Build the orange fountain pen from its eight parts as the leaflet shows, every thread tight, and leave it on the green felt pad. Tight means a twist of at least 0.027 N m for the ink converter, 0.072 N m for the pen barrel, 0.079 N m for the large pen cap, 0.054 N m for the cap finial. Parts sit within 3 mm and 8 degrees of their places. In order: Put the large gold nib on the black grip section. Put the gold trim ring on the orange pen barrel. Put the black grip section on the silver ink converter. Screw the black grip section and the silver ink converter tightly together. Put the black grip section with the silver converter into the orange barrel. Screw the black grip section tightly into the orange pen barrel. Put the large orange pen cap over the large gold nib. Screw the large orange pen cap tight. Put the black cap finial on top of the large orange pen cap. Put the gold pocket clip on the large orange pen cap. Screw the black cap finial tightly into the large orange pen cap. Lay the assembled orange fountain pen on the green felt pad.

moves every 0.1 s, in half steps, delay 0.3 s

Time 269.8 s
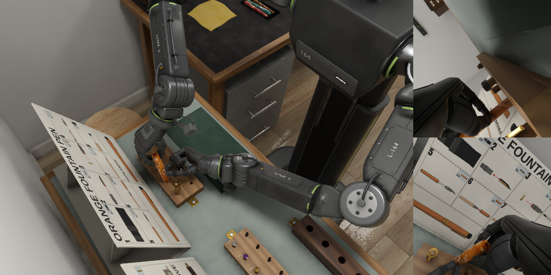C554 R466694375514599501412513454006t511530604i520553605m505543602r491536547l482535543e477617455 L472711376410514459541500409000t513466603i514454605m505463558r492465551l482466547e581678337

Rt502496500i500505500m500506501 Lr500500499
Rt503488500i500510500m500516502r500500501l501498502
Rt503487500i500508500m501519503r500498505l500499504 Lt501495499m500500499
Rt502492500i500503500m501515502r500499504
Rt500499500m501505501r500498506l500500502
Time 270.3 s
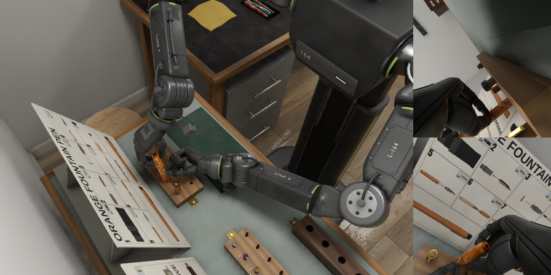C554 R466693375514599501412513454015t510525604i520557605m505547602r491536547l482535543e477617455 L472711376410514459541500409000t513466603i514454605m505463558r492465551l482466547e581678337

Rm500499501l501499504 Ll501500499
Rr500499504
Lm500500499r500500499l500500499
R500500500500498500500 Lt501497499l500500499
R502500501498470499500 Lt501499499i500504498
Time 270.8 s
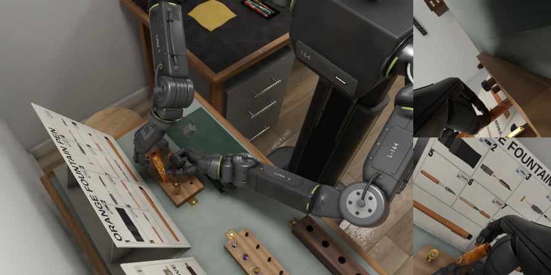C554 R466693374514599502412513454033t512517604i520561605m505563605r492534554l482533548e477617455 L472711376410514459541500409000t513465603i514454605m505463557r492465551l482466546e581678337

R503500499492432498500 Lt501499500i500503499
R503500499488400498500e482526559 Li500504499
R500500500483382497500 Lt501497499i501506498
R499498502480376498500
R498498499480374498500
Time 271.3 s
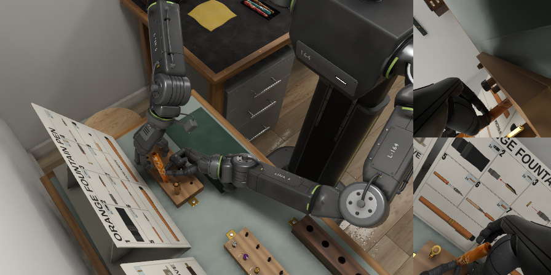C554 R467694374515599503423514438032t512517604i520561605m505562605r492534556l482532550e477617457 L472711376410514459541500409000t513465603i514453605m505463556r492465550l482466545e581678337

R497498498478374499500 Lt501496499
R497498498479372497500
R498498499480372495500e502586464 Lm500500501r500500501l500500501
R501498498480374495500
R504498498482402495500
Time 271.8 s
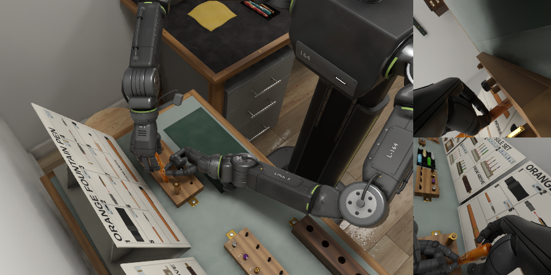C554 R467694375513599505494506400032t512517604i520561605m505562605r492534556l482532550e473629466 L472711376410514459541500409000t513465603i514453605m505463556r492465550l482466545e581678336

R505500499487438495500
hold
hold
hold
hold
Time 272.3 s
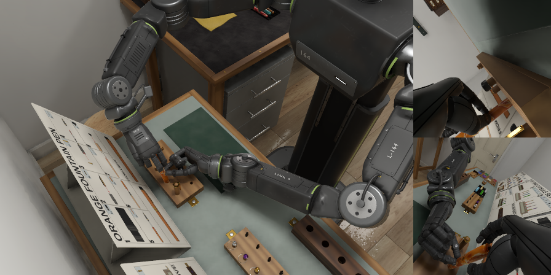C554 R466694374513599503557495418032t512517604i520561605m505562605r492534556l482532550e474642458 L472711376410514459541500409000t513465603i514453605m506463557r492465551l482466546e581678337

R499500502499500502500 Lm500500499r500500499l500500499
R496500502497502501500t500503500i500498500m500497500
Rt500505500i500496500m500495500
R499500502498504499500i500496500m500495500
Rt500504500i500496500m500495500
R500500500500504500500t500504500i500496500m500495500
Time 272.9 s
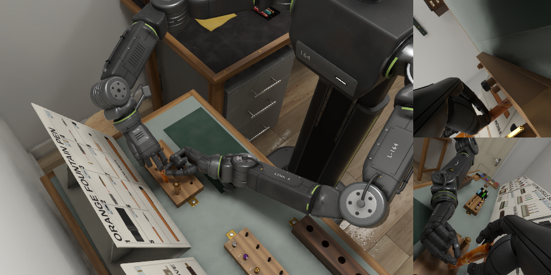C554 R466694375513599502559494420030t512518604i520560605m505560605r492534556l482532550e474643458 L472711376410514459541500409000t513465603i514453605m506463556r492465550l482466545e581678337

R500500500500504500500t500504500i500496500m500495500
R500500500502510501500t500504500i500496500m500494500
R502500501504534500500t500504500i500495500m500494500e494484527
R502500501509562500500t500504500i500495500m500499499
R502500501512586500500t500499500i500497500 L497498494
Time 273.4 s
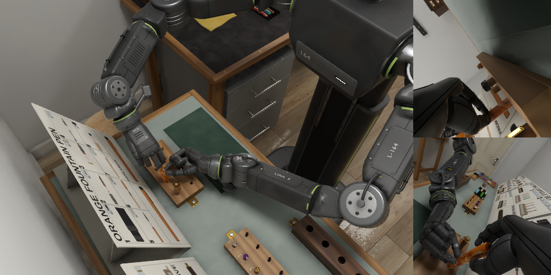C554 R466694375513599501557493418016t512525604i520554605m505553606r492534556l482532550e474643459 L472711376410514459541500409000t513465603i514453605m506463556r492465550l482466545e581678337

R502500501513592501500t501510497i499497499m500493497r500500499e495446545
R503498499509570500500t503520493i498493497m499488495r500500497l500500498
Rt504527488i498489495m499485493 L495498493
R503498499500518500500t505522491i498490496m499487494l501500498
Rt505517493i499493497m500489495r500500498l501501498 Lr500499500
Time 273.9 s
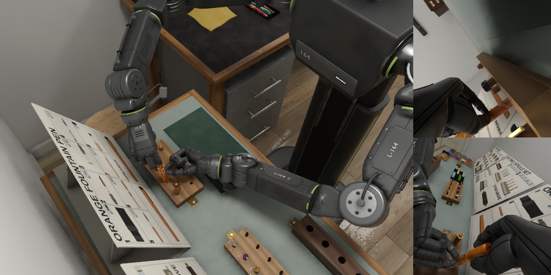C554 R466694375513599502517500401011t511527604i520551605m506550605r492534555l482532550e473637466 L472711376410514459541500409000t513464603i514453605m506463556r492465550l482466545e581678337

Rt506518493i498492497r500500498
Rt506520491i498491496m499487494r500500498l500500498
Rt507523490i498490496m499486493r500500498l500500498
Rt507524490i498489496m499485493r500500498
Rr500500498l500500498
R503498499503512499500r500501498l500501498
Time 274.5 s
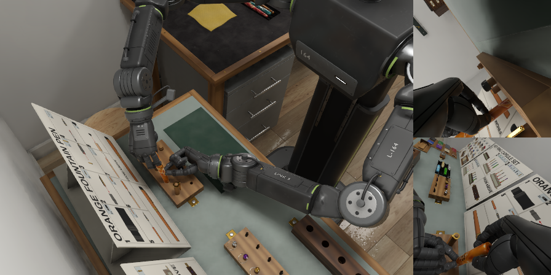C554 R466694375514599501504501400009t510528604i520550605m506550605r492534551l483533546e472634468 L472711376410514459541500409000t513464603i514453605m506463556r492465550l482466545e581678337

R503498499505534499500 L497498494
R503498499507542499500e504458498
R504498500504534500500t508524489m497484492r500501499l500501499
hold
hold
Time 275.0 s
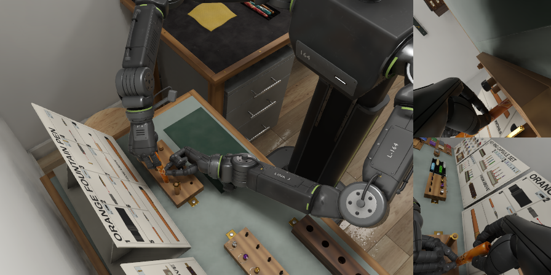C554 R466694375514599501495502400009t511528604i521550605m508551606r492534548l482534543e473633468 L472711376410514459541500409000t513464603i514453605m506463556r492465550l482466545e581678337

R502498501
Rt509525489m495483491r499501499
hold
R502498501503512499500
R502498501506536501500
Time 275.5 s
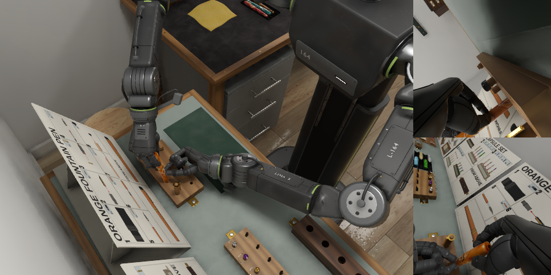C554 R466694375514599501484503401010t511528604i521550605m509551606r492535547l482535542e473628468 L472711376410514459541500409000t513464603i514453605m506463556r492465550l482466545e582678337

R503498499506544501500
R503498499504536500500
Rt511525489
hold
L494500494
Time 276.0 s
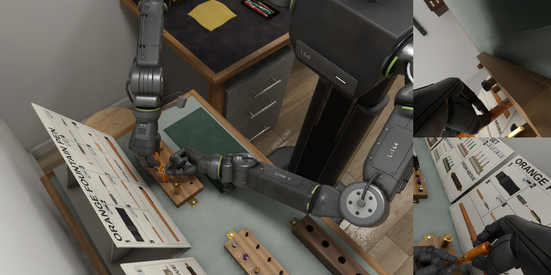C554 R466694375514599501469505405009t511528604i521550605m507550606r491536547l482535542e473625467 L472711376410514459541500409000t513464603i514453605m506463556r492465550l482466545e582678337

hold
hold
R500498500504520500500
R500498500506536501500e504488484
R501498498506536501500t512525488
Lt500498499i501507498
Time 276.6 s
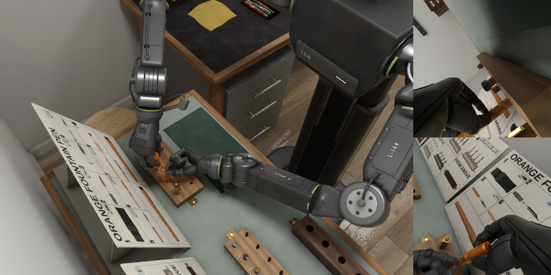C554 R466694375514599501464506407009t511528604i521550605m507550606r491536547l482535542e474623466 L472711376410514459541500409000t513464603i514453605m506463556r492465550l482466545e582678337

Rt512525488i496488495
hold
L494498494
hold
Rm498486492
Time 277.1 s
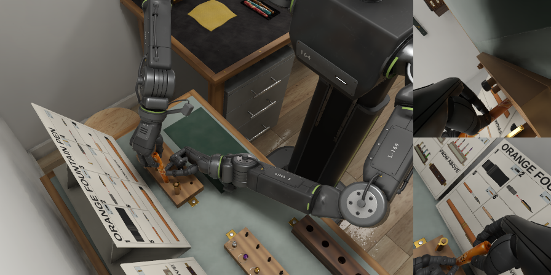C554 R466694374514599501449508414009t512529604i521550605m506549606r491536547l482535542e474621464 L472711376410514459541500409000t513465603i514454605m506463556r492465550l482466545e582678337

Rt508519492i498490496m498489494 Li501504498
Rt503507498i499497499m499496498 L499498495t500499500i500501500
Rt500499500i500501500m501501500 L502498497t500501500i500499500
Rt500498500m501504501 Lt500502500i500499500
R502496501t500498500i500501500m501505501 L503498499t500503500i500498500
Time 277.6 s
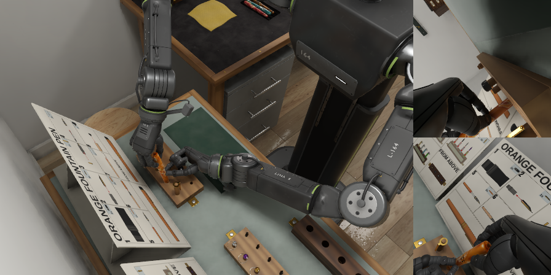C554 R466694374514599501449508414009t513528604i520551605m505548605r491536547l482535542e474621464 L472711376410514459541500409000t513466603i514454605m506463556r492465550l482466545e581678337

R500476500t500498500i500502500m501504501 L514496503t500504500i500497500
R499450502500502500500t500495500i500506500m501508500r500499501l500500501 L527494509t500504500i499497500
R502432504502514501500t500493500m500508500l500499503 L535492511t500501500i499497500
R509428508503530502500t500496500m499506500r500500504l500498505 L539492513t500503501i499496500m500500502r500500502l500500501
R521444512504554505500i500501500r500499503l500499503 L544492511500498500500t500503501m500499503l500500502
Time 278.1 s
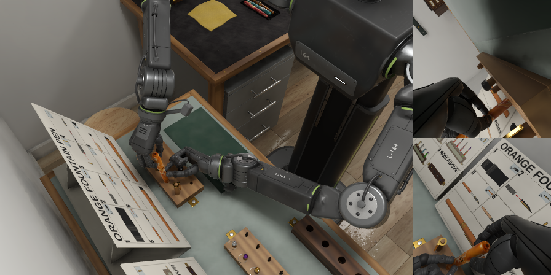C554 R466693374514599501449508415015t513525604i520554605m506551605r491536547l482535542e474621464 L473711376410514459542500409000t513468603i514452605m506463556r492465550l482466545e582678336

R530466517505572507500r500499506 L554494510500494500500t500505501i500496500r500500503l500500503
R536486518507586508500l501500501e522454457 L575494510500490500500t500505501m500500502e537496480
R539494520506592510500 L594494512500486500500t500505500i500497500m500500502r500501503l501501503
R539498520506594510500r500500502 L611490515500484500500t500504500
R541500521506594510500l500500501e537462420 L620490515500484500500t500503500i499497500r500501502
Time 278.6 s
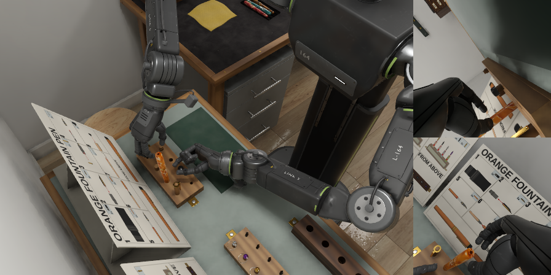C554 R468682376513599500431509429027t513520604i520559605m506559605r491534551l481533546e476613465 L480710378410514458542500409005t513473604i513447605m506462558r492465552l482466547e586677333

R539502520507594511500l500500501e552448405 L619490517499484502500t500503500m500501501
R536506518507594511500l500500501e570438393 L611492515499484502500i500498500
R531510518507590511500l500500501e571450395 L593492511499486502500
R528520516507580508500l500500501 L571494508500488500500i500499500m500501501
R522542515506556506500l500500501 L543496506
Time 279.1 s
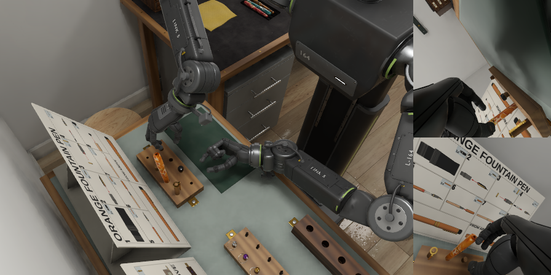C554 R475682380507600498402506482026t513520604i520559605m505559605r491534555l482533548e482605453 L500708380415514450551500414013t512478604i512443605m506462561r492466555l483467550e598678330

R516568512e515532446
R509586508502514501500
R502596504
R502598501
R502598501
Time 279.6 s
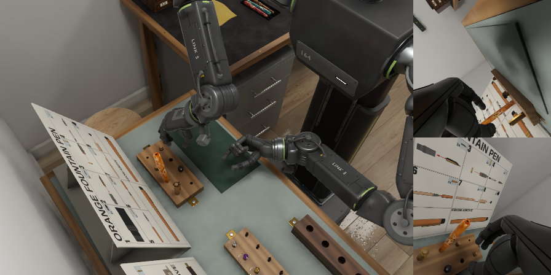C554 R479687382501600500404501530026t513520604i520559605m505559605r491534555l482533549e491601437 L514707381418514444557500418014t512480604i513442605m506464562r492466555l483467550e606680329

R500588500
R501574503
R501548503
hold
hold
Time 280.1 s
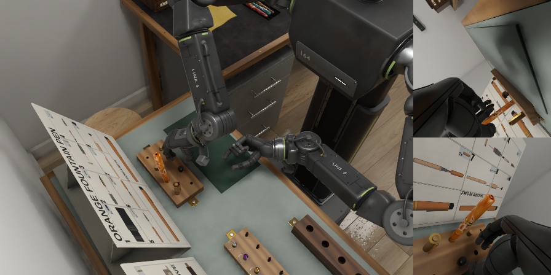C554 R480706382501600500405501532026t513520604i520559605m505559605r491534555l482533549e490613430 L514707381419514444557500418014t512480604i513442605m506464562r492466555l483467550e606681329

hold
hold
hold
hold
L501500503
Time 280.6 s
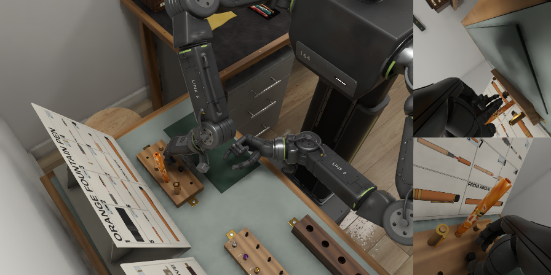C554 R480712382501600500405501532026t513520604i520559605m505559605r491534555l482533549e490617429 L514707381419514444557500418014t512480604i513442605m506464562r492466555l483467550e606681329

R500498504 L500500504
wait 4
R502508501
R504518500
R504526500
R503526502
R501520503
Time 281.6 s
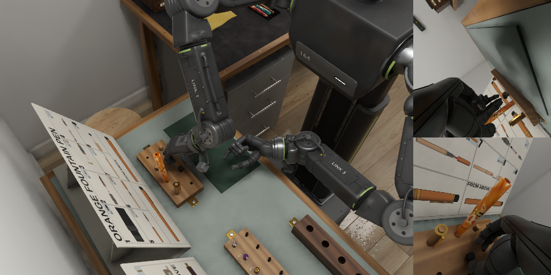C554 R479713382501600500405501532026t513520604i520559605m505559605r491534555l482533549e489617429 L513708382419514444557500418014t512480604i513442605m506464562r492466555l483467550e605681330

R501510503
hold
Rt500502500i500497500m500497500
Rt500508500i500495500m500495500
Rt500509500i500495500m500495500
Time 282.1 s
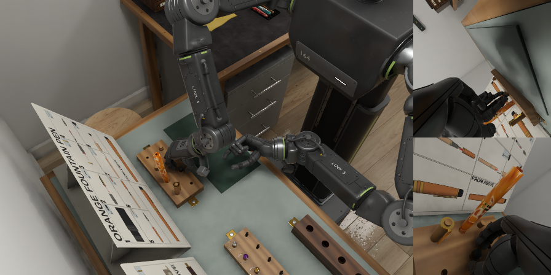C554 R480717382501600500405501532026t513520604i520559605m505559605r491534555l482533549e489621428 L513708382419514444557500418014t512480604i513442605m506464562r492466555l483467550e605681330

Rt500504500i500494500m500495500
Rt500504500i500495500m500495500
Rt500502499i500499499m500499499
Rt500507498i499498499m500498499r500500498l501500499
Rt501511496i499496498m500497497l501500498
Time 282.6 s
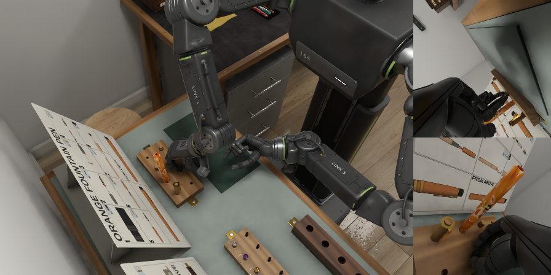C554 R480717382501600500405501532014t513527604i520553606m505554605r491534555l482533549e489621428 L513708382419514444557500418014t512480604i513442605m506464562r492466555l483467550e605681330

Rt501509497r500500497
Rt501509497i499495498m499495498l500500498
Rr500500498l500500498
Ri499495499r500500498
Rr500500498l500500498
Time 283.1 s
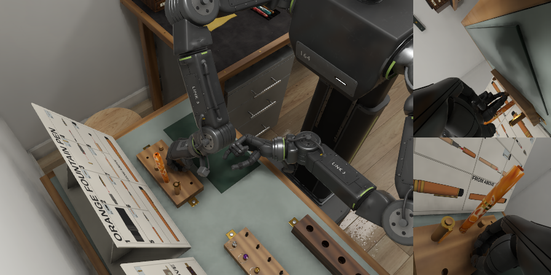C554 R480717382501600500405501532010t513529604i520551605m506551604r491534553l482533548e489621428 L514708382419514444557500418014t512480604i513442605m506464562r492466555l483467550e605681330

hold
Rm500497499r500500498l500501498
hold
hold
R501482503t500509497r500501498l500501499
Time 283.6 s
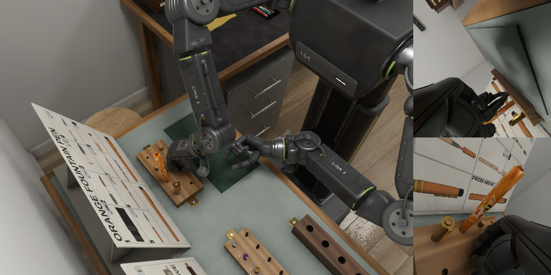C554 R480717382501600500405501532009t513529604i520550605m505550604r491534550l482533545e489621428 L513708382419514444557500418014t512480604i513442605m506464562r492466555l483467550e605681330

R501460503
R499434506
R496412511
R492390518e498426545
R489372524
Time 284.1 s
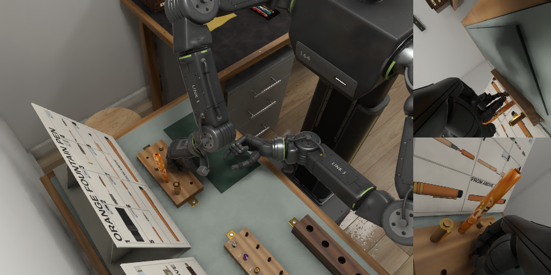C554 R480715382501600500405501532009t513529604i520551605m505551604r492534548l482535543e489619428 L513708382419514444557500418014t512480604i513442605m506464562r492466555l483467550e605681330

R481364526500496500500e512404560
R473368524502488501500e518404561
R468400516502460501500
R468434507502432501500
R467464502501408498500e458504598
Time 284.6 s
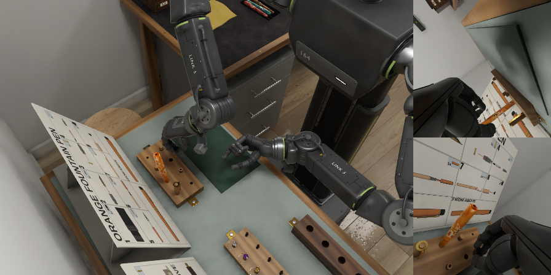C554 R478695385501600500405501532009t512529603i520551605m505551604r492535548l482535543e489605437 L513708382419514444557500418014t512480604i513442605m506464562r492466555l483467550e605681330

R464480498500396500500e435546617
R459488495500390500500e423584631
R455494495497390501500e429602630 L497498501
R452496496497390501500 L480498495
R450496495497390501500 L459498488
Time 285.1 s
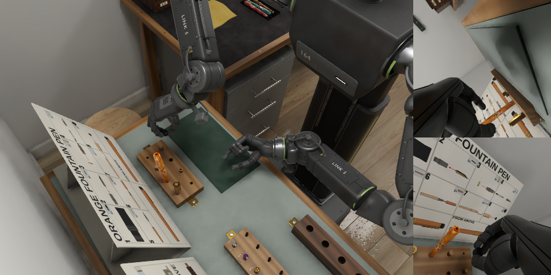C554 R472681386501600501401501489009t512529603i520551605m505551604r492535548l482535543e486598454 L514708382419514444557500418014t512480604i513442605m506464562r492466555l483467550e605681330

R448496494496390502500 L428502477e451488502
R449496492497388501500 L408502468
R449496492496390500500 L396502464
R450496490496390500500 L400502461
R450494487496390500500 L414502465
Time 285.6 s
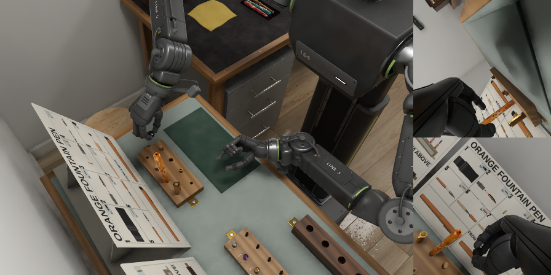C554 R463680385501600502434502425009t512529603i520550605m504551604r492535547l482535543e476612474 L508708380419514444557500418014t512480604i513442605m506464562r492466555l483467550e602680330

R451496488496390500500 L430504465
R454496488496390500500t500508498i499494498m501496498r500501499 L443504467e467488506
R459498491496394500500 L455506470
R468496491496410500500e505536402 L471502479
R476498493496430500500
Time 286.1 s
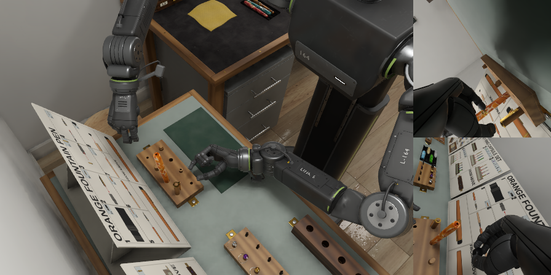C554 R452680383500600503501503400009t512530603i520550605m504551604r492535547l482535543e473624475 L489708373419514444557500418014t512480604i513442605m506464562r492466555l483467550e592678332

R489496496497456501500
hold
R500498500500492500500
R502498501
hold
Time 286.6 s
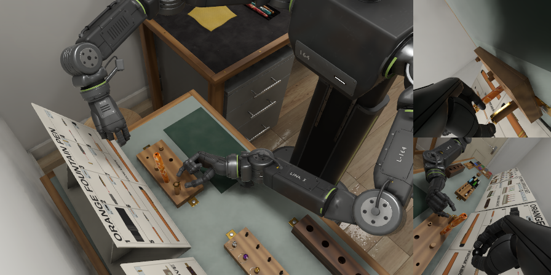C554 R445680381500600500555500417009t512529604i520550605m506550604r492535547l482535543e474632460 L483709369419514444557500418014t512480604i513442605m506464562r492466555l483467550e588677332

hold
Rt502510497i499496498r500501500
hold
R504498500
R506498501 L503498499
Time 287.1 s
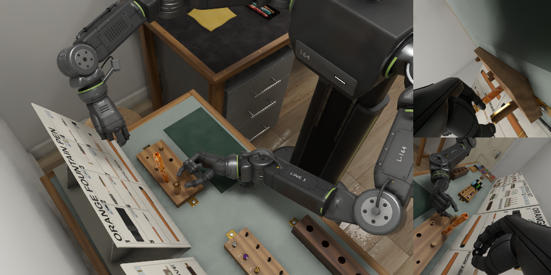C554 R445679381500600500558500419009t512529604i520550605m506550604r492535547l482535543e474632458 L483709369419514444557500418014t512480604i513442605m506464562r492466555l483467550e588677332

hold
hold
hold
hold
L492500493t500498500i500502500
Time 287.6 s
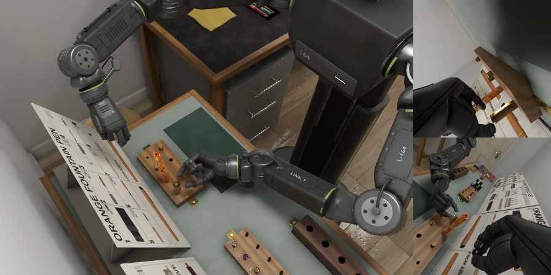C554 R446679381500600500558500419009t512529604i520550605m506551604r492536547l482535543e474632458 L483709369419514444557500418014t512480604i513442605m506464562r492466555l483467550e589677332

L485500487t501492498i501508498m500500499r500500499l500500499
L478502483t500498500i500502500m499500500r500501500l499500500
L478502485t501488497i502512497m500500499r500500499l500500499
L484502491t500503501i500497501m500500501r500500501l500500501
hold
L498498496t500506502i499493502
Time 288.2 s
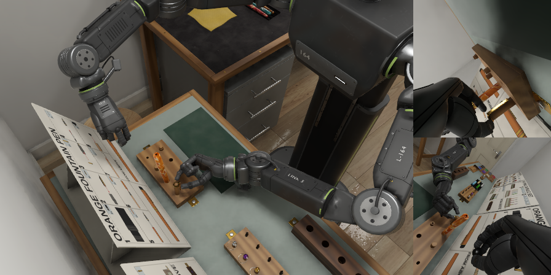C554 R446679381500600500558500419009t512529604i520550605m506551604r492536547l482535543e474632458 L481710367419514444557500418008t513475603i513446604m505464562r492466555l482467549e588677333

Li499497501
hold
hold
Lt500495500i500504500
Lt500496499i500504499
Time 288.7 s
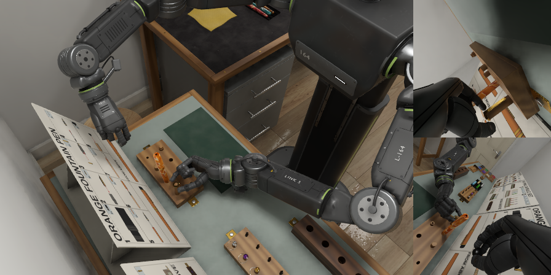C554 R446679381500600500558500419009t512529604i520550605m506551604r492536547l482535543e474632458 L479710366419514444557500418013t513479605i513443606m506464562r492466556l482467550e587677333

Lt500492498i501508498m500500498r500500498l500500498
Lt500498500i500502500m499500500r499500500l500500499
Lt500496499i501504499m500500499r500500499
Lt500495499i500505499m500500498r500500498l500500498
Li501506498m500500497
Lr500500498
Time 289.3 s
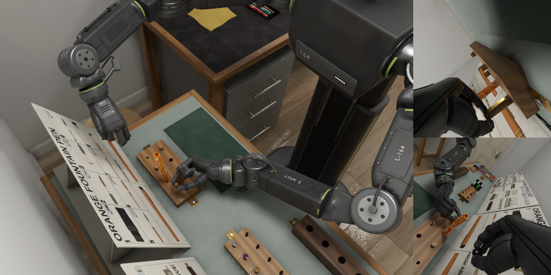C554 R446679381500600500558500419009t512529604i520550605m506551604r492536547l482535543e474632458 L479710366419514444557500418006t513474604i513447605m505464562r492466555l482467549e587677333

Lm500500497r500500498l501499498
Lt501495499r500500498
Li500504499m500500498l500499498
hold
Lm500499499r500499499
